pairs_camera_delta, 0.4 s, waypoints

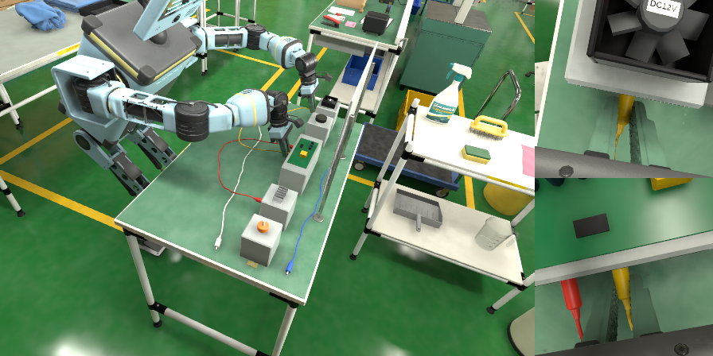R 71 -97 1220, 22 79 57, -37 61 -70, 13. L 206 -313 1467, 22 79 57, -38 60 -70, 13. Base. Camera 816, 10 -72 -69

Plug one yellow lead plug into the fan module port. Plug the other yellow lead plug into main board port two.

R: position x=-1 y=+0 z=-1 rotation rx=-0.1 ry=+0.4 rz=+0.3 grip=+20 | L: position x=+0 y=-1 z=+1 rotation rx=+0.4 ry=-0.1 rz=+0.1 grip=+20 | base forward=+0 left=+0 turn_left=+0.0
